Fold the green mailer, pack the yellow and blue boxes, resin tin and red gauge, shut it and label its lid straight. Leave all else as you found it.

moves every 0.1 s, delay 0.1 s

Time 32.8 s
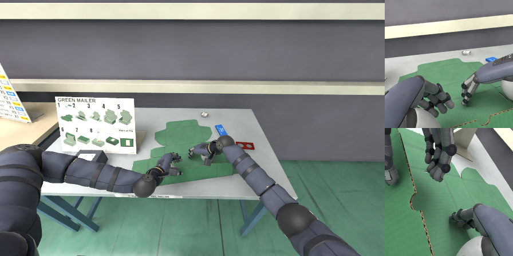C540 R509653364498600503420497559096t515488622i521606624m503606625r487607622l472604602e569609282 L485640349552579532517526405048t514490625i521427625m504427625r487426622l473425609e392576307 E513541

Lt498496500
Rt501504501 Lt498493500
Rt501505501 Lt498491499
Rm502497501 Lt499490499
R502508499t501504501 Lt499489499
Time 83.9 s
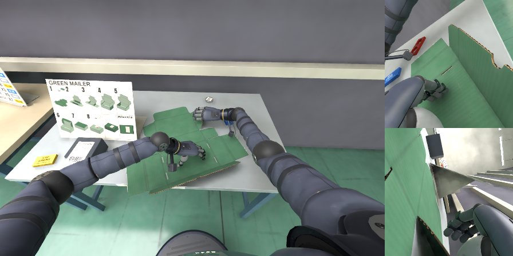C548 R511647402448564556415458469039t515520624i521574625m504575625r488577622l472578609e561600312 L499652335506600503405506469096t514518619i521394624m504393625r487393622l472395602e407597286 E490548

Rm500496500r500495500l500494500
Rt500504500i500495500m500495500r500495500l500494500 Lm501503502
Rt500505500i500494500m500495500r500495500l500494500
Rt500505500i500494500m500495500r500495500l500495500
Rt500505500i500494500m500495500r500495500l500495500
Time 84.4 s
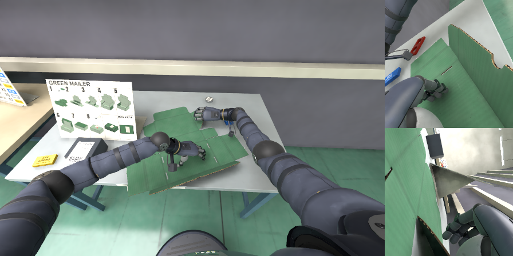C548 R511647402448564556415458469024t515527625i521565626m504567625r488569622l472568609e561600312 L499652335505600503405506469096t514518619i521394624m504393625r487393622l472395602e407597286 E490548

Rt500505500i500494500m500495500r500495500l500495500 Lm502503503
Rt500505500i500494500m500495500r500495500l500495500 Lt498497501
Rt500500499i500494500m500495500r500495500l500495500
Rt500499500i500494500m500495500r500495500l500495500
Ri500493500m500495500r500495500l501495500
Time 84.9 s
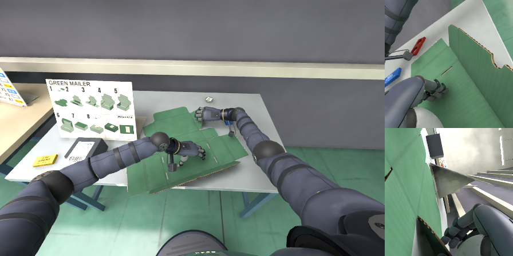C548 R511647402448564556415458469013t515530624i521556626m504559625r488561622l472560609e561600312 L499652335506600503405507469096t514518619i521394624m504393625r487393622l472395602e407597286 E490548

Rm500495500r500495500l501495500
Rm500495500r500495500l500495500
Rm500495500r500495500l500496500
Rt500509498i500496498m500499499r500495500
Rt500504500i500499500m500499500r500499500
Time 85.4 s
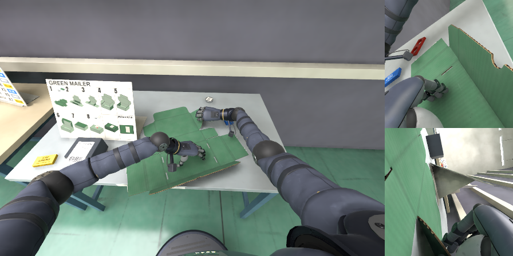C548 R511647402448564556415458469006t515530625i521550625m504552625r488553622l472553609e561600312 L499652335506600503405507469096t514518619i521394624m504393625r487393622l472395602e407598286 E490548

Rt500505499i500497499m500499500r500495500l500496500
Rt501511497i500492497m500496499r500495500
Rt502519493i499488495m501495497
Rt502521492i499486494m501495497
Ri498485494
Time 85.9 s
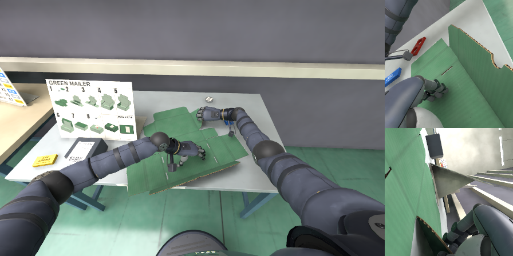C548 R511646402448564556415458469000t516535624i523550626m505548623r488547622l472549609e561600313 L499652335506600503405507469096t514518619i521394624m504393626r487393622l472395602e407598286 E490548

Rt501519493
Rm500498500 Lm502503501
hold
Lt499498501
hold
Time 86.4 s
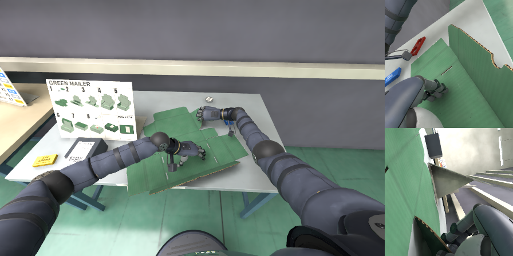C548 R510646402447564556415457469000t517534624i525549625m505546623r488547622l472549609e561600313 L499652335506600503405506469096t514518619i521394624m504393625r487393622l472395602e407597286 E490548

hold
R500503500 Lm502504502
R498500499500500498500
R497498498501499496500i494484492
R496497497502499494500
R496494497503499493500
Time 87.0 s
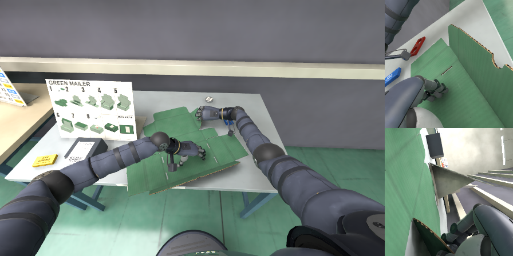C548 R509645401450565557414461468000t516535624i523548625m505547623r488547622l472549609e562604310 L499652335506600503405506469096t515518619i521394624m504394625r487393622l472395602e407597286 E490548

R496492496504498493500t502519494i497486494m500497498
R496490495506498491500e514507492 Lt498497502m501503503
R496488494507499489500
R497485492507500490500
R498484491506500492500 Lt498497501
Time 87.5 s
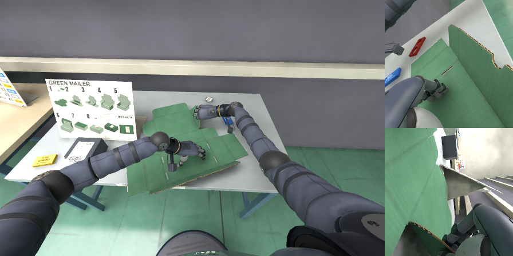C548 R507639399460567563409480463000t515535624i521548625m505547623r488547622l472549609e570608305 L499652335506600503405506469096t515519619i521394624m504394626r487393622l472395602e407597286 E490548

R500484490506500494500
R502483488506500496500
R505482486505499498500
R507482485504499500500
R507484483504499501500 Lm501503501
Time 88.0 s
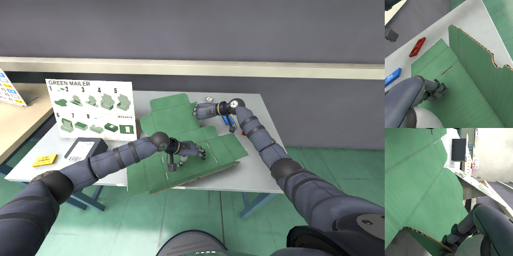C548 R509628391466562571408493462000t516534625i521547624m505547623r488547622l472549609e579610298 L499652335506600503405507469096t514518619i521394624m504394626r487393622l472395602e407597285 E490548

R508485482504498501500
R508487480504498500500t502521492i498489495m500496498
R508489480504499500500
R506493485
hold
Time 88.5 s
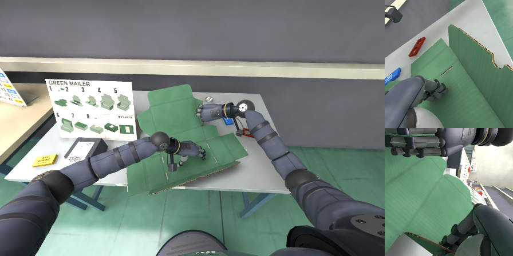C548 R512621381464556575409495459000t516533625i522546624m504546622r488547622l472549609e587613291 L499652335506600503405506469096t514519619i521394624m504394625r487393622l472395602e407597286 E490548

hold
R503500495501499501500
R506497487503499501500
R508496481504500501500
R509497478504500500500
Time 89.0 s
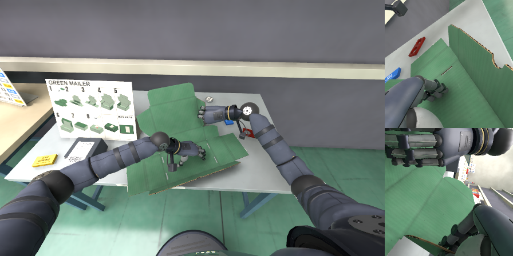C548 R514620377462553576409495459000t515533625i522546624m504546622r488547622l472549609e591614285 L499652335506600503405506469096t514519619i521394624m504394625r487393622l472395602e407597286 E490548

R509498477504499500500
R509500477504499500500i498491496r500497498
R510502477504500500500
R510504477504500500500 Lm502503502
R510506478504500500500t504523491i495490495r500499500 Lm502503503
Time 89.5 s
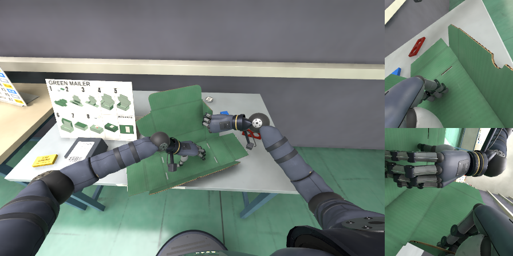C548 R519618364462545581409499458000t515532625i524544623m504545622r487546621l472549609e600615273 L499652335506600503405506469096t514519619i521394624m504394625r487393622l472395602e407597286 E490548

R509508480504500500500
R507509483503500501500
R506509486502500501500i497492496r501497499 Lm501503502
R506508488502500500500
R505507491
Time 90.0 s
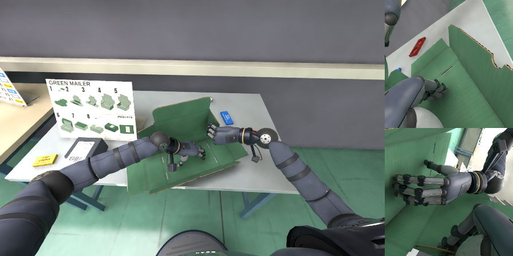C548 R522621354461538584410501457000t514532625i523543623m504545622r487547621l472549609e605615261 L499652335506600503405507469096t514518619i521394624m504393626r487393622l472395602e407597286 E490548

R503505496500500500500
hold
hold
R499499507498500500500t506524491
R497496513497500500500 Lm501503501
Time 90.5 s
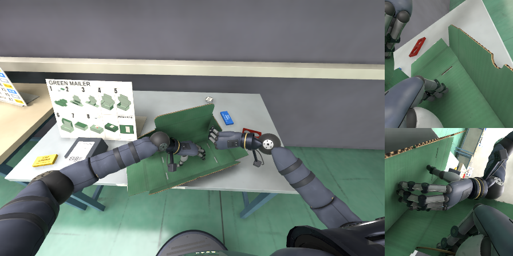C548 R523622352461537584410502457000t514531625i523542623m504545622r487546621l472549609e605615260 L499652335506600503405507469096t514518619i521394624m504393626r487393622l472395602e407597286 E490548

R495494521495500499500
R493493526494498499500 Lt499497501
R492494531493495501500
R492496535492493502500t507525491r501496498
R494499536492491503500
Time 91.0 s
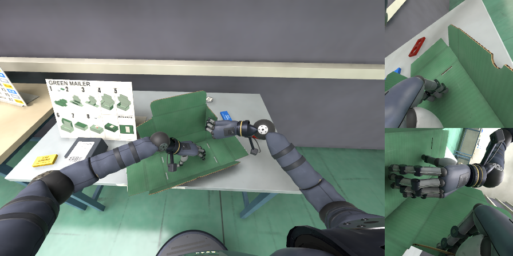C548 R519619364456545578412497452000t514531625i523542623m504545622r487546622l472549609e599614278 L499652335506600503405506469096t514518619i521394624m504393625r487393622l472395602e407597286 E490548

R495502535492489505500 Lt500498502m502503502
R496505530492491506500m501496498
R497505524494494506500
R498504514497497504500
R499502505499499501500m499499499
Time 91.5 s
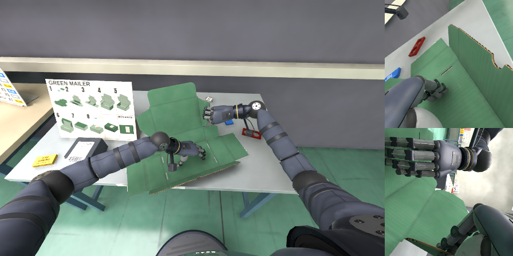C548 R516620378441550563422482441000t516531625i524542623m505544622r488545621l472549609e588611293 L499652335505600503405506469096t514519619i521394624m504394625r487393622l472395602e407597286 E490548

R500502501500500500500
hold
R500502502t503519494i496494497m500498499r500500499
Rt501507498i498498499m500499499r500500499
Rt500499500i501501500m500501500r500501500l500501500
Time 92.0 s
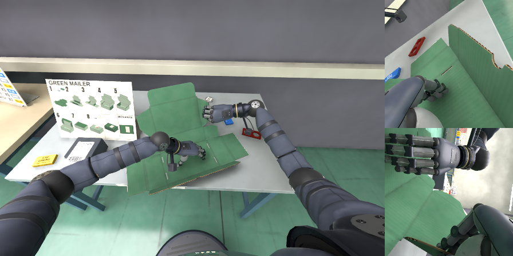C548 R516620378440550563422482440000t516531625i523543623m504545622r488545620l472549609e588611293 L499652335505600503405506469096t514519619i521394624m504394625r487393622l472395602e407597286 E490548

Rt501498500i501502501m500502500r500502501l500503500
Rt501498500i502504502m500504501r500504501l500504500 Lt499497501
Rt501498500i504508503m500505501r500505500l500505500
Rt500492499i503521502m500515502r499519502l500515500
Rt500484498i502528502m500525502r499527501l499521501 Lm501503502
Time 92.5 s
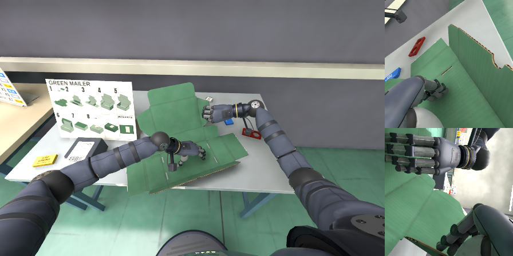C548 R516620378440550563422482440009t516525625i525548625m504550623r488550621l472555609e588611293 L499652335505600503405506469096t514519619i521394624m504394625r487393622l472395602e407597286 E490548

Rt499475497i499530500m500526502r500529501l499523501
Rt499470497i497527500m500524502r501526500l500526499
Rt499475498i498528499m500524502r500527499l500522496
Rt502487499i496525498m500527500r500525499l501518494 Lm501503503
Rt500497500m500520499l501513494
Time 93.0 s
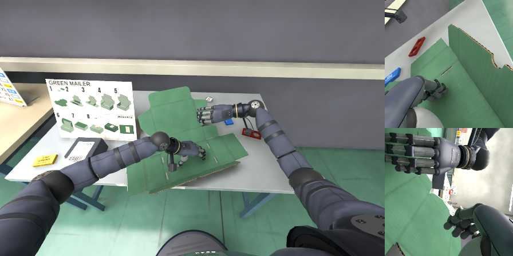C548 R516620378440550563422482440090t515487622i524595626m504590627r487595622l471593608e588611293 L499652335505600503405506469096t514519619i521394624m504393625r487393622l472395602e407597286 E490548

Rm500511499 L498515498
Rt499501501
hold
hold
Lt500497501
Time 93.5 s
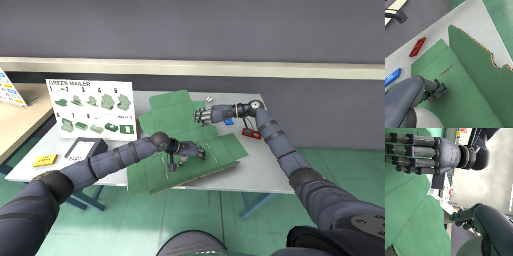C548 R516620378440550563422482440096t515487623i521606624m504606626r487607621l472603603e588611293 L499652335506600503405507469096t514519619i521394624m504393626r487393622l472395602e407597286 E490548

R501501501 Lm501504501
R506497496 Lt500498501
R512492491 L499515498497501504500
R517488486499501500500
R519488483497503500500
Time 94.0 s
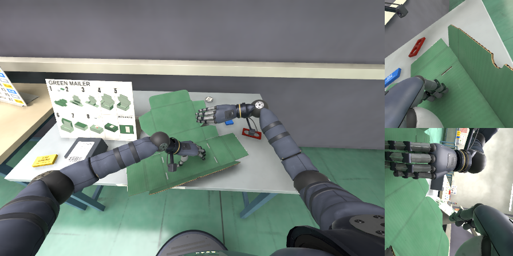C548 R521616374441550563421482441096t515488623i521606624m504606626r487607621l472603603e593610289 L499652335506600503405506469096t514519619i521394624m504394625r487393622l472395602e407597286 E490548

R517492487494505499500 Lm501503502
R514498493491508499500
R511503498490510499500
R510505499489511499500
R509505500489511499500
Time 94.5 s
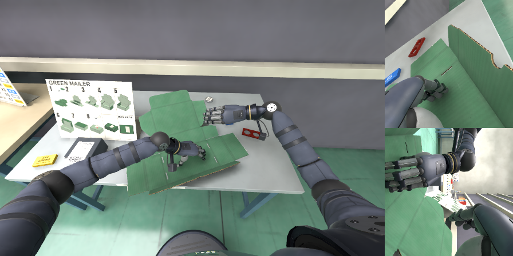C548 R528615369452561563413475458096t515488623i521606624m504606626r487607621l472603603e601609283 L499652335506600503405506469096t514519619i521394624m504394625r487393622l472395602e407597286 E490548

R509506501488511499500
R509506501488511498500
R509505501489511498500 Lm502503502
R509505501489511498500
R509506501488512499500
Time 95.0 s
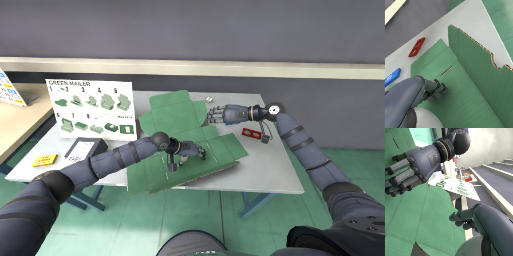C548 R534618368467576557406472483096t515488623i521606624m504606626r487607621l472603603e606606281 L499652335506600503405506469096t514519619i521394624m504394625r487393622l472395602e407597286 E490548

R509506501488512499500
R509506501488511498500
R509505501489511498500 Lm502502502
R509505501489511499500
R510506502488512499500
